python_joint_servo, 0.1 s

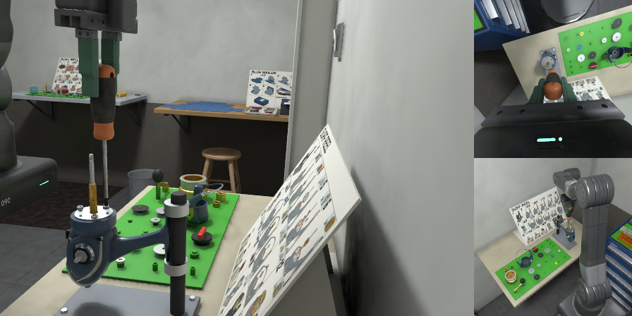R joints 23 29 76 0 78 166, 484 -254 325, -4 1 -100, 16 99 1, 31. Torso joints 471. Base. Camera 747 -768 373, -13 96 -25, 99 15 5
arm.servo_j([0.407, 0.498, 1.326, -0.003, 1.357, 2.891])
arm.gripper.move(0.031)
torso.move(0.471)
base.move(0.000, 0.000, 0.000)

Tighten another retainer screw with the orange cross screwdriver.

arm.servo_j([0.406, 0.498, 1.330, -0.005, 1.352, 2.894])
arm.gripper.move(0.001)
